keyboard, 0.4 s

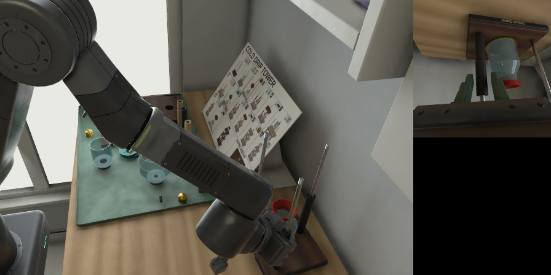R 177 609 430, 60 69 40, -56 0 83, 32. Base. Camera 734, 2 62 78, 100 -3 0

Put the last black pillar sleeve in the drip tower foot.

> a44 r32 s14 q1
